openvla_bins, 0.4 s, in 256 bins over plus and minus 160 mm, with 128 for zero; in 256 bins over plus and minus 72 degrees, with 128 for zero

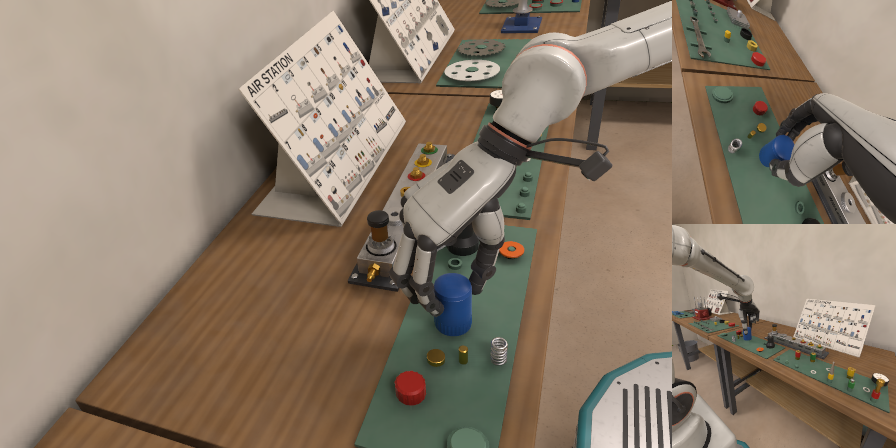R 157 89 750, 13 80 58, -94 29 -19, 42, tips 21 35 176, 33 98 178, 9 99 177, -14 58 81, -31 59 73. Base. Camera 598, -13 -80 -58

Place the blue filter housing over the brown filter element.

126 118 120 128 128 128 52 127 128 128 128 128 128 128 128 128 128 130 127 128 129 128 128 128 128
